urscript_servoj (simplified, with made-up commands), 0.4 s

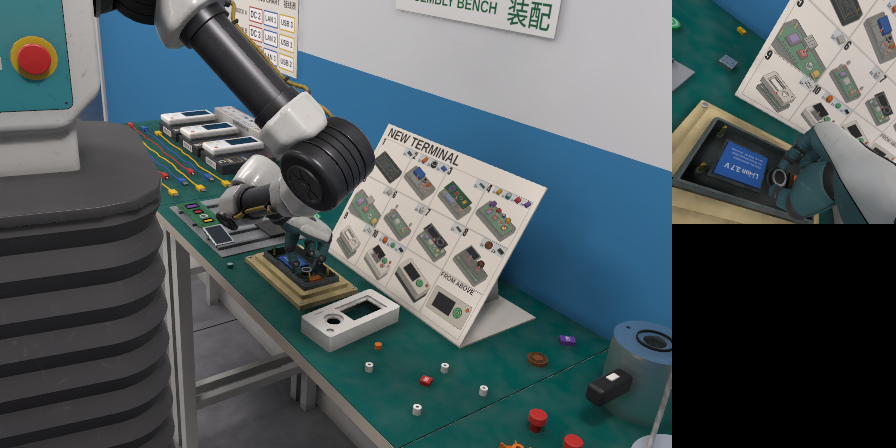R joints -45 34 112 -11 -77 116, 134 -469 30, 0 1 -100, 0 -100 -1, 10, tips 15 29 124, 15 63 125, 7 45 63, -10 43 56, -22 42 51. Torso joints 458. Base. Camera -902 -44 625, 83 -39 -41, -40 -91 5
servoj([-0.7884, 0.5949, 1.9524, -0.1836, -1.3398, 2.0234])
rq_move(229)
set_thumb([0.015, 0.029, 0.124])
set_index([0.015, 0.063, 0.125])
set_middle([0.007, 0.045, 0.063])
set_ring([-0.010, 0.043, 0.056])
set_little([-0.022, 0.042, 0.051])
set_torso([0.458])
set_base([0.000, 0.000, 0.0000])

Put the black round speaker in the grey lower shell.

servoj([-0.8113, 0.6242, 1.9847, -0.1662, -1.3570, 2.0445])
rq_move(212)
set_thumb([0.015, 0.024, 0.124])
set_index([0.015, 0.067, 0.125])
set_ring([-0.010, 0.044, 0.055])
set_little([-0.021, 0.041, 0.051])
set_base([0.000, 0.000, 0.0006])
